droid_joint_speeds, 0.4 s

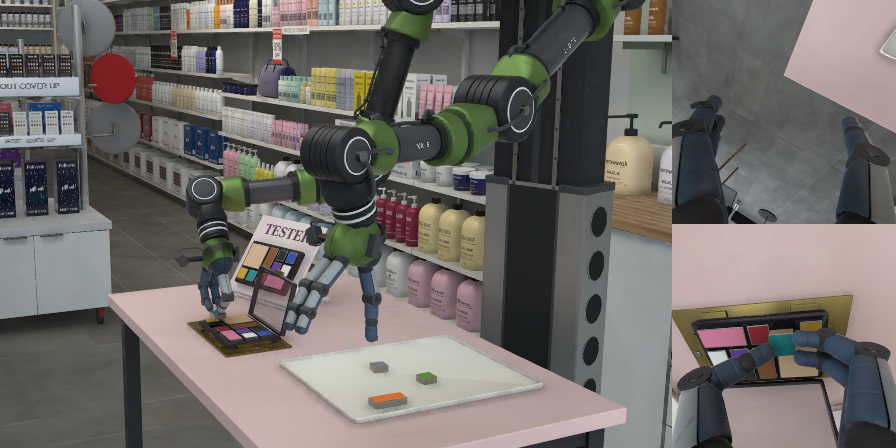R joints 31 10 76 39 -95 77, 481 -376 905, 0 1 -100, -30 -95 -1, 17, tips 0 -17 129, 12 17 131, -12 17 131. L joints 0 50 39 0 -111 0, 736 219 1065, 30 0 -95, -95 0 -30, 126, tips 0 75 145, 12 -74 147, -12 -74 147. Torso joints 816. Base. Camera 1583 1071 1439, -69 -70 -19, -71 70 1

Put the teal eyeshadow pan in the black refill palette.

[0.00, 0.01, -0.03, 0.00, 0.01, -0.01, 0.99, 0.000, 0.000, 0.000, 0.000, 0.000, 0.000, 0.000, 0.000, 0.000, 0.00, 0.00, 0.00, 0.00, 0.00, 0.00, 0.00, 0.000, 0.000, 0.000, 0.000, 0.000, 0.000, 0.000, 0.000, 0.000, 0.000, 0.000, 0.000, 0.000]
